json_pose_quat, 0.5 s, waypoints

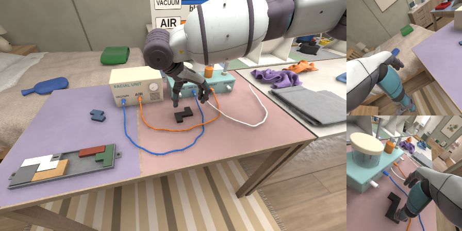R 682 -219 883, 0 -1 -100, 4 -100 1, 95, tips 22 0 153, 30 116 154, 6 116 155. L 719 569 981, 1 -1 -100, -100 9 -2, 119, tips 21 14 152, 30 -128 154, 6 -130 155. Camera 257 -24 1232, 70 -21 -69, -29 -96 0
{"right": {"position": [0.682, -0.219, 0.883], "rotation": [0.005, 1.000, 0.022, -0.001], "gripper": 0.095, "thumb": [0.022, 0.000, 0.153], "index": [0.030, 0.116, 0.154], "middle": [0.006, 0.116, 0.155]}, "left": {"position": [0.719, 0.569, 0.981], "rotation": [0.003, -0.676, 0.737, -0.007], "gripper": 0.119, "thumb": [0.021, 0.014, 0.152], "index": [0.030, -0.128, 0.154], "middle": [0.006, -0.130, 0.155]}}

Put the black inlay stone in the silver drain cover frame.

{"right": {"position": [0.689, -0.199, 0.855], "rotation": [0.006, 1.000, -0.027, 0.001]}, "left": {"position": [0.721, 0.570, 0.984], "rotation": [0.006, -0.676, 0.737, -0.008], "index": [0.030, -0.129, 0.154], "middle": [0.006, -0.129, 0.155]}}
